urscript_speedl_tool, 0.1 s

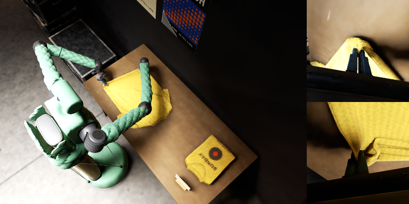R -164 2144 1434, -12 95 29, -79 9 -60, 4. L -529 2140 1259, 20 88 -42, 49 28 83, 4. Base. Camera 2184, -3 90 44, 100 3 0

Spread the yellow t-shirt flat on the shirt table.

speedl(in_tool([0.000, 0.000, 0.000, 0.00, 0.00, 0.00]), a=5) # right
rq_move(175) # right
speedl(in_tool([0.000, 0.000, 0.000, 0.00, 0.00, 0.00]), a=5) # left
rq_move(175) # left
set_base([0.000, 0.000, 0.00])
